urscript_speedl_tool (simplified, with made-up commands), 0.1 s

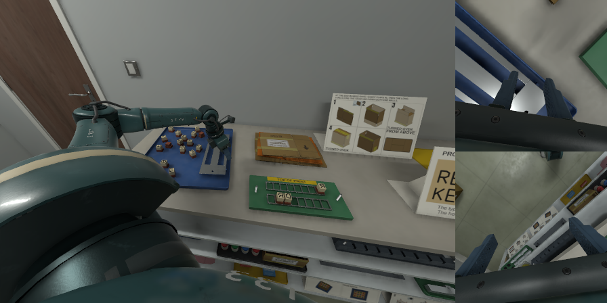R 429 222 -116, 0 100 0, -72 0 70, 110. L -6 426 529, 31 94 12, 43 -2 -90, 40. Base. Head 44 38. Camera 1371, 0 61 79, 100 0 0

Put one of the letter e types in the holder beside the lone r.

right: speedl(in_tool([0.000, 0.000, 0.000, 0.00, 0.00, 0.00]), a=5)
right: rq_move(0)
left: speedl(in_tool([-0.165, -0.222, -0.054, 0.15, -0.10, -0.40]), a=5)
left: rq_move(163)
set_base([0.000, 0.000, 0.00])
set_head([0.00, 0.00])
